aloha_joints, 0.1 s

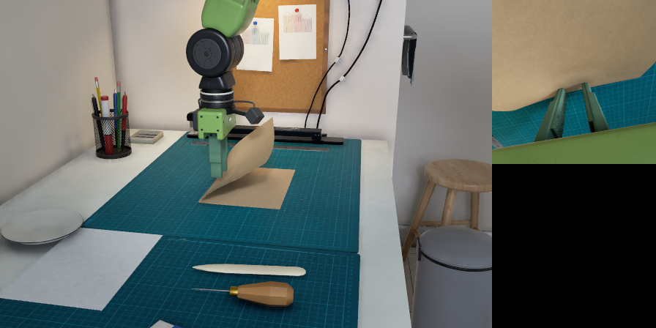R joints 4 53 106 0 22 -5, 847 -59 18, 0 0 -100, -1 100 0, 28. Torso joints 659. Base. Camera 572 921 387, 21 -92 -32, -98 -22 -1
[0.075, 0.919, 1.845, -0.002, 0.378, -0.084, 0.27, 0.659, 0.000, 0.000, 0.000]

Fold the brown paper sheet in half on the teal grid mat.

[0.079, 0.935, 1.847, -0.005, 0.359, -0.085, 0.27, 0.659, 0.000, 0.000, 0.000]
